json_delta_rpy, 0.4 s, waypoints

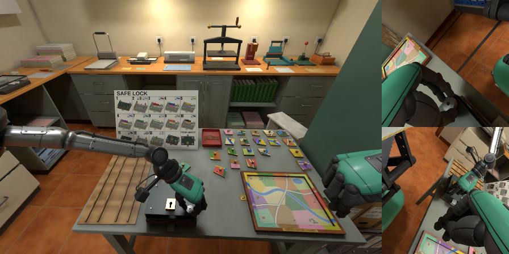R 296 -260 1082, 0 0 -100, -2 100 0, 0, tips 16 63 116, 25 50 126, 5 40 120, -10 41 64, -22 40 57. L 362 43 879, 1 0 -100, 25 97 0, 16, tips 15 -30 124, 24 -61 126, 6 -62 125, -11 -43 56, -22 -42 51. Base. Head 6 34. Camera 110 11 1394, 80 9 -60, 11 -99 0

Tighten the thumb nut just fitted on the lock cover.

{"right": {"position": {"x": 0.7, "y": -0.7, "z": -0.3}, "rotation": {"roll": 0.0, "pitch": 0.1, "yaw": 0.0}, "thumb": {"thumb_x": -1.0, "thumb_y": -15.3, "thumb_z": 6.9}, "index": {"index_x": -1.1, "index_y": -1.6, "index_z": -1.1}, "middle": {"middle_x": 1.0, "middle_y": 8.8, "middle_z": 4.6}, "ring": {"ring_x": 0.0, "ring_y": -0.3, "ring_z": -0.6}, "little": {"little_x": 0.2, "little_y": 0.0, "little_z": 0.1}}, "left": {"position": {"x": 1.2, "y": -1.0, "z": -0.5}, "rotation": {"roll": -0.1, "pitch": -0.1, "yaw": -34.1}, "grip": 0.01, "thumb": {"thumb_x": -0.4, "thumb_y": -15.8, "thumb_z": -4.9}, "index": {"index_x": -1.9, "index_y": 7.7, "index_z": -3.1}, "middle": {"middle_x": 0.2, "middle_y": 5.8, "middle_z": -2.3}, "ring": {"ring_x": -0.2, "ring_y": -0.3, "ring_z": -0.4}, "little": {"little_x": 0.7, "little_y": 0.9, "little_z": 0.8}}}
